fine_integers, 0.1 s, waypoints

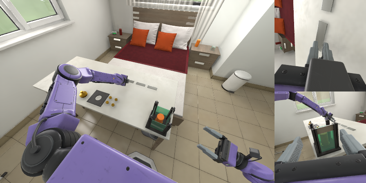R 356 -227 189, 28 96 4, 96 -28 0, 94. L 687 380 47, 70 2 -71, -71 -3 -70, 14. Base. Camera 121 30 689, 58 25 -78, 39 -92 0
35640,-22712,18861,-13813,-10399,-14335,9400,68672,38040,4705,-17903,17297,-7156,1402,0,0,0

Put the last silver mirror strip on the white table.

35619,-22727,18948,-13850,-10464,-14344,9400,67198,35110,10409,-19339,16414,-6804,1702,18,-18,-3
